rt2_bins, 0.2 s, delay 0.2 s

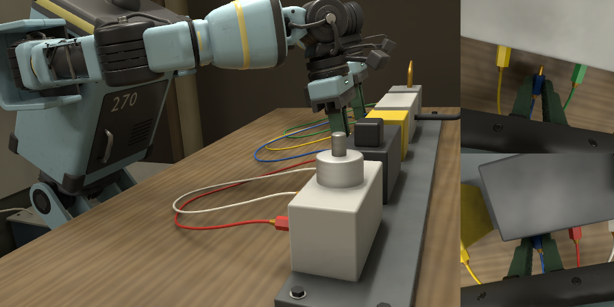R 687 -175 58, 16 0 -99, 0 -100 0, 14. L 662 95 59, 17 0 -98, 0 -100 0, 14. Base. Camera 852 -885 263, -46 85 -27, 89 45 -9

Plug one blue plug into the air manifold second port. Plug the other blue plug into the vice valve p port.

0 127 128 128 128 128 128 254 128 128 128 128 128 128 254 128 128 128
